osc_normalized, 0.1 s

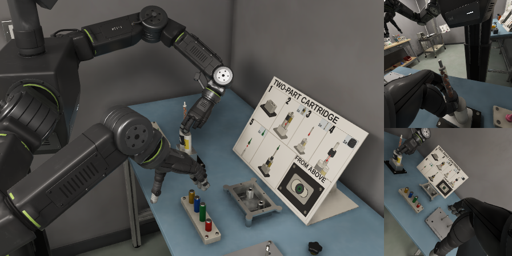R 371 -343 283, 0 0 -100, 91 42 0, 81, tips 13 -10 103, 18 89 104, 3 90 105, -11 90 102, -24 88 86. L 445 154 140, -39 22 -89, 50 87 0, 20, tips 13 -23 104, 20 -57 106, 5 -56 105, -8 -36 47, -18 -35 42. Camera 329 -943 772, 11 86 -50, 99 -12 0

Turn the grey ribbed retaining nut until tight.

[0.000, 0.000, 0.000, 0.000, 0.000, 0.000, -1.00, 0.000, 0.000, 0.000, 0.000, 0.000, 0.000, 0.000, 0.000, 0.000, 0.000, 0.000, 0.000, 0.000, 0.000, 0.000, -0.002, -0.003, 0.001, 0.000, 0.000, 0.000, 0.86, -0.001, 0.033, 0.013, 0.002, -0.014, 0.002, 0.000, -0.009, 0.008, 0.000, 0.000, 0.000, 0.000, 0.000, 0.000]
